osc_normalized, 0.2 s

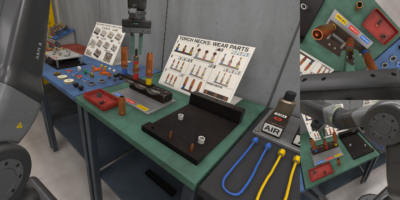R 643 158 228, 0 0 -100, -60 80 0, 17. Base. Camera 56 -346 390, 73 52 -45, 60 -80 5

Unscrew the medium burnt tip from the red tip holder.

[-0.002, -0.001, 0.003, -0.001, -0.006, -0.037, 1.00, 0.000, 0.000, 0.000]
